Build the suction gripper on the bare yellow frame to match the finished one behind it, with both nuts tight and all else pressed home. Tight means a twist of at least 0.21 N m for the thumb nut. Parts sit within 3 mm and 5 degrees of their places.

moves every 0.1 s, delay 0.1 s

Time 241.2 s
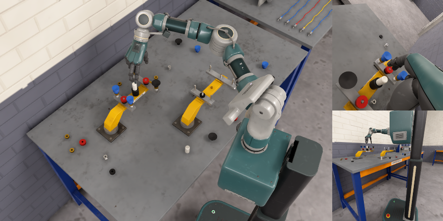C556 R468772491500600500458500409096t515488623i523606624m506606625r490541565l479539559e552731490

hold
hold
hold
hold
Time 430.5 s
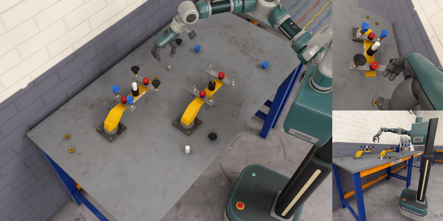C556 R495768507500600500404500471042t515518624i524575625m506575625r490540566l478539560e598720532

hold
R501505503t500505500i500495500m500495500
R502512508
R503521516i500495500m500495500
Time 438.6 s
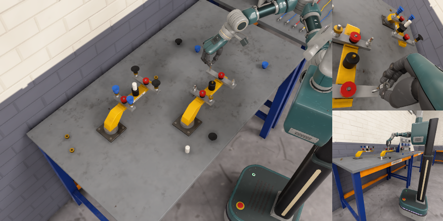C556 R547785513498600501407498463006t515536624i524558625m506558625r490543556l478541551e647731551

R501503499
R501504499
hold
hold
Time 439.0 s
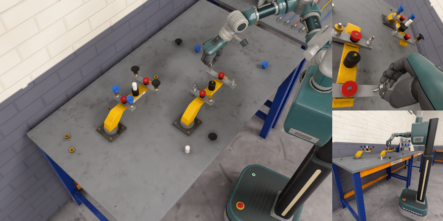C556 R547786513498600500407498463006t515536624i524558625m506558625r490543556l478541551e647732551

hold
R500504498
R500508498
R500511498
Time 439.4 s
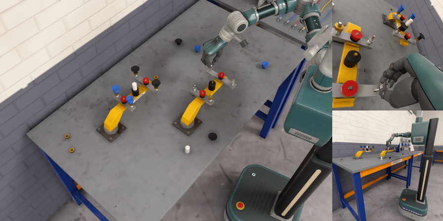C556 R547787513498600500407498463006t516536624i524558625m506557625r490543556l478541551e647732551

R500511498
R500511498
R500510499
R500508498
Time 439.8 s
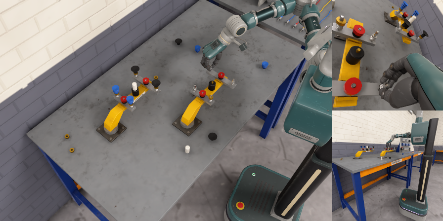C556 R547793513498600500407498463006t516536624i524558625m506557625r490543556l478541551e646734551

R500506498t500511497m500496498
hold
R500501499
hold
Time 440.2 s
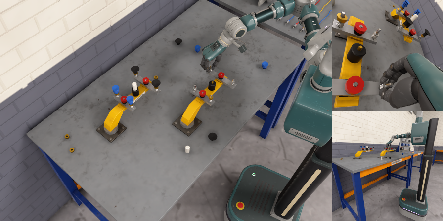C556 R547794513498600500407498463006t515536624i524557625m506557625r490543556l478541551e646735551

hold
Rt501506498i499497499m500498499e502496500
R500500498500499500500t500499500i500499500m500499500
R500500498i500501500m500501500
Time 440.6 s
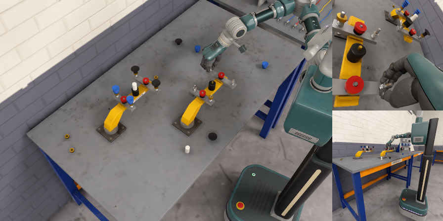C556 R547794513498600500407498463007t515535624i524558625m506557625r490543556l478541551e646734551

Rt500499500i500502500m500502500
Rt500499500i500503500m500503500
R501498498t500498500i500503500m500503500
R501492498t500492500i500508500m500508500r500498504l500500502
R500484499500501500500t500487500i500513500m500513500r500499504l500499503
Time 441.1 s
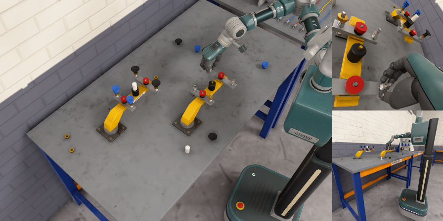C556 R547794513498600500408498462014t515532625i524561625m506561625r490543556l478541551e646733551

R500474500t500488499i500513500m500513500r500498507l501498506
R500470504t500492499r500500504l500499503
R497482521t500497500r500501503l500500502
R495500538r500500502l500500502
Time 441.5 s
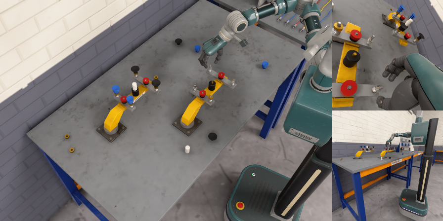C556 R547785514498600500407498463040t515519624i524575625m506574625r490541562l478540556e647731551

R493514546r500500502
R493519546e499508501
R494522544501500499500r500499501l501500501
R494522544r500499501l501500501
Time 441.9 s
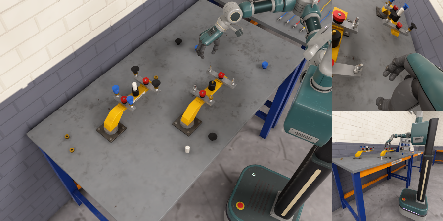C556 R545789532498600500407498463042t515518624i524576625m506575625r490541564l478540558e648735551

R493523544
R493523544500500500500r500500501l500499501
R494523544
R494522543
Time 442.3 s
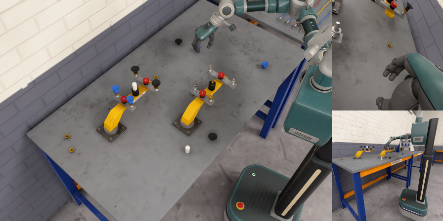C556 R542800554499600500407499462042t515518624i524576625m506575625r490541566l479539559e642741552

R494520538e479511499
R495516533500500499500
R497511525
R498508516
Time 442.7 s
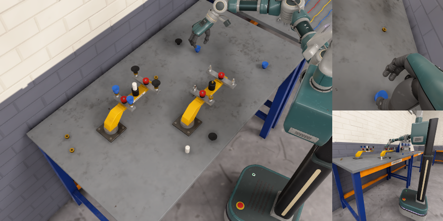C556 R539808570500600499407500462042t515518624i524576625m506575625r490541566l478539560e634745551

R500504507
hold
hold
hold
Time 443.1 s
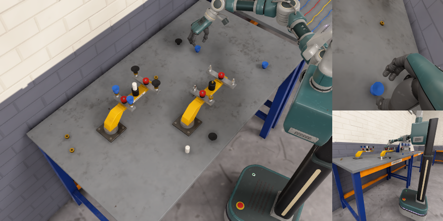C556 R539810574500600500407500462042t515518624i524576625m506575625r490541566l478539560e632746551

R497500499
R495502499
R496510498
R499517498
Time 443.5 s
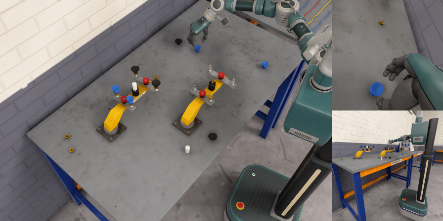C556 R538811574500600500407500462042t515518624i524576625m506575625r490541566l478539560e630747550

R501519498
R501516498
R500512498
R500508498
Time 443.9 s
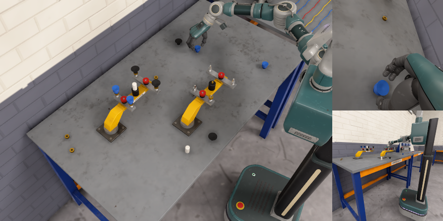C556 R538819574500600500407500462042t515518624i524576625m506575625r490541566l478539560e629751550

R501504498
hold
R501499499
hold
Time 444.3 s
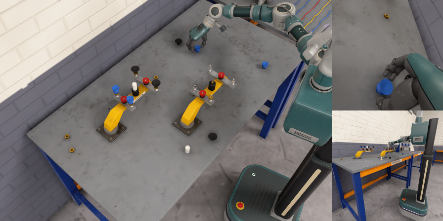C556 R538820574500600500407500462042t515518624i524576625m506575625r490541566l478539560e629752550

Rt500503500i500498500m500498500
Rt500505500i500495500m500496500
Rt500505500
Rt500504500i500495500m500496500
Rt500504500i500496500m500496500
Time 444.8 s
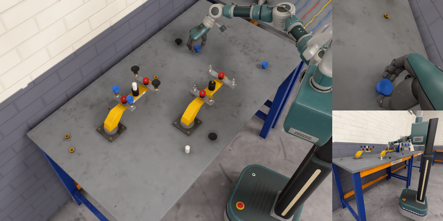C556 R538820574500600500407500462033t515523624i524571625m506572625r490541566l478539560e629752550

Rt500504500i500495500m500496500
Rt500504500i500495500m501496500
Rt500500499i500498500m501496500
Ri499501500m500496501
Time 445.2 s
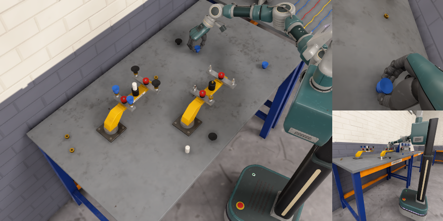C556 R538820574500600500407500462025t515526625i524566626m507566625r490541566l478539560e629752550

Rm500496501
Ri500499500m499500500
R501498498t501505499i500496499m500499498r500500499l501501499
R501491498r500500497l501501498
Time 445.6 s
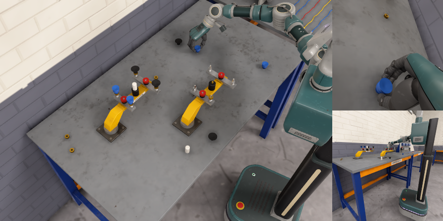C556 R538820574500600500407500462025t515526624i524566625m506564625r490541566l479539559e629752550

R501483497l501500497e501490501
R501475487m500499500r500500497l500500497
R502470474500499500500t500505500i499497500m500498500r500500497
R504467463t500506499i499496499r500500497l500500498
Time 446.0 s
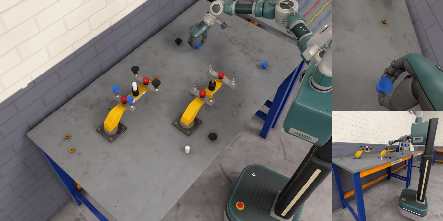C556 R538813570500600500407500462023t515527623i524566625m506564624r490540563l479539556e631748550

R504466457500499500500t500507499m500498499r500500497l501501498
R503465454500499500500t501508499i500495499m500497499l501501498
R503466454500499500500t501509498r500501497l500501498e512481500
R504466454500498500500i499495499m500497499l500500498
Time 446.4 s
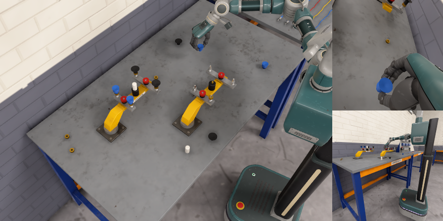C556 R539797550500600500408500461021t515528624i524565625m506563625r490541559l479540553e640738551

R504466453t501510497i499493498m500494498r500501498l500501498
R504468452t501509498r500501498
R504470451500499499500l500501499
R504474450500498499500
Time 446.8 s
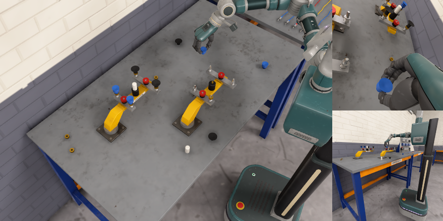C556 R540783531500600500409500459019t515528624i524564625m507561624r490542556l478541551e642732551

R504478447500498500500e494484497
R504484445
R504489444500499500500
R505495444499498500500
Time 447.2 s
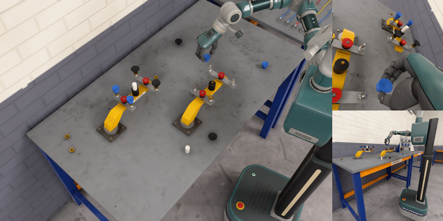C556 R541776511500600501409500458019t515529624i524563625m507561624r490542556l478542551e640727550

R504497443e481487494
R504499443500499500500t501510498i499495499m499496499r499501500e477484492
R504500443500499500500e474484490
R504500448500499500500
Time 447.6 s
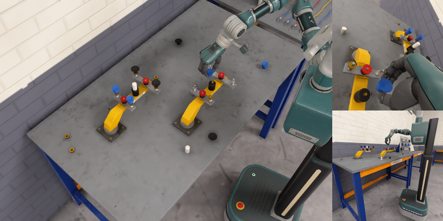C556 R543776485500600500410500456018t515529624i524564625m506561625r490543556l478542551e629719546

R504500455
R503499466
R502500477
R502500488
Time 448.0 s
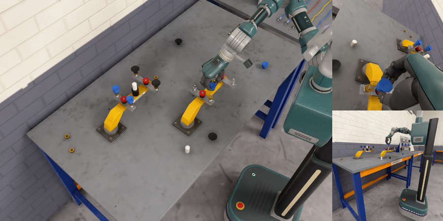C556 R544775470500600501411500455018t515529624i523564625m506561625r490543556l478542551e620715542

hold
hold
R500499498
R500500498499499500500
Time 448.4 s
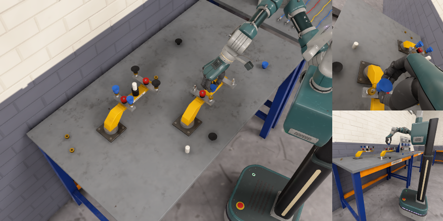C556 R544775469500600500411500455018t515529624i523564625m506561625r490543556l478542551e619715542

R499505499497499499500
R499510501496500498500
R499512501495500498500
R499512500494500498500
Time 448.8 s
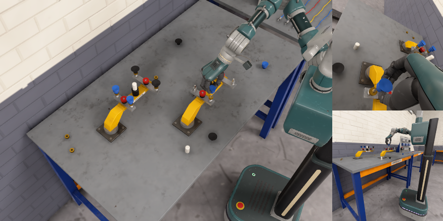C556 R544779469502600495411499454018t515529624i523564625m506561625r490543556l478542551e619718543

R499510499495500498500
R499507499497500499500e501504502
R500504499499500499500
hold
